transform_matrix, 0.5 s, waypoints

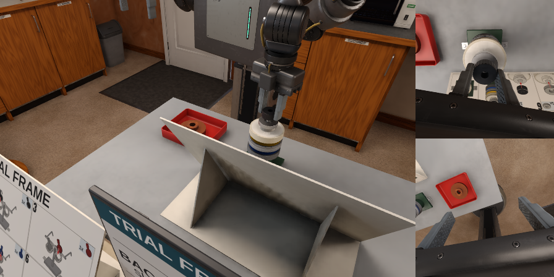R 455 -78 370, 0 0 -100, 0 -100 0, 110. L 394 329 190, 0 0 -100, 10 99 0, 37. Camera 921 571 553, -59 -50 -63, -65 76 1
right matrix: 1.000 0.000 0.000 0.455 0.000 -1.000 0.000 -0.078 0.000 0.000 -1.000 0.370; gripper: 0.110
left matrix: -0.995 0.101 -0.001 0.394 0.101 0.995 0.001 0.329 0.001 0.001 -1.000 0.190; gripper: 0.037

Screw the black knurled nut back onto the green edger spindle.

left matrix: -0.995 0.101 0.000 0.395 0.101 0.995 0.001 0.329 0.000 0.001 -1.000 0.183; gripper: 0.001
